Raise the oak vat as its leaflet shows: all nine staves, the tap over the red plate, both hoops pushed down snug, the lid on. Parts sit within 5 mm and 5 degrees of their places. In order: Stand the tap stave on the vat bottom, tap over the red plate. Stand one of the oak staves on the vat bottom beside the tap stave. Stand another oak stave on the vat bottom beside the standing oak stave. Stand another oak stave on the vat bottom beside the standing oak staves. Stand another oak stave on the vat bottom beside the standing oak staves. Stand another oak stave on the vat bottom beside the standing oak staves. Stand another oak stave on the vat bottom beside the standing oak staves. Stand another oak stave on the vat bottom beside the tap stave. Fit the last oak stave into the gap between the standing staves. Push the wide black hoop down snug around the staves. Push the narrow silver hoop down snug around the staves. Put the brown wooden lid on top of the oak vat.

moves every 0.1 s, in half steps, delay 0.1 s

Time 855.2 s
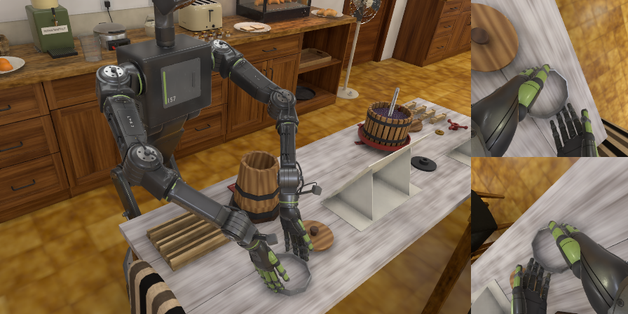C533 R545707438572536559500585448032t556604574i527643596m505658596r481649592l460623585e444638449 L547709441461543419441420486032t555396575i527356597m505342596r482350591l460377585e545637546

R511494524m498489513r501490512 Lm499512514r501510512
Rr502489512 Lm499511512r501510512
R512492525m498488513r502488513 L478490490m499512513r501511513
R512480525r502487513 L477478493m499512514r501512513
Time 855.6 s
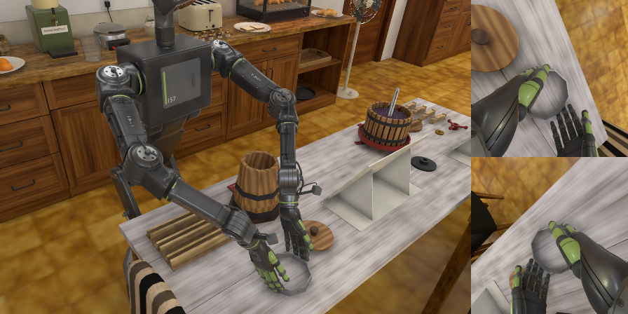C533 R545707438572537559500585447032t556604574i527643596m505657598r481648593l460623585e444637449 L547709441461544419441421485032t555396575i527356597m504343597r482351592l460377585e545636546

R511464528m498488513r502487513e500488496 L478462495r501513514
R511452528m498487514r503487513 L475450494489504509500m499514515r502514515
R511444530m498487514 L474442496m499515515
R511432534r503487513 L473426499r502514515
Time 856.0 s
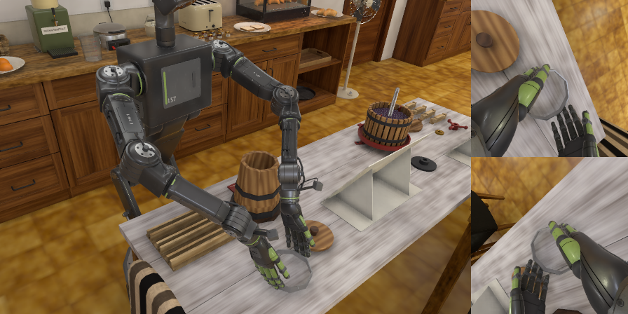C533 R544702437572537559500585447031t556604574i527643596m505655600r482646595l460623585e442633447 L547704442461544419441420485031t555396575i527356597m504344599r482352593l460377585e548633548

R516416539m498486514 L476408500486504508500r502515515e526462523
R516404541r503486514 L477398504r502515515e527454525
R517400547 L480396509487506510500m500514513e526456528
R518402558m497486513r502486514 L481396515r502515515e526460537
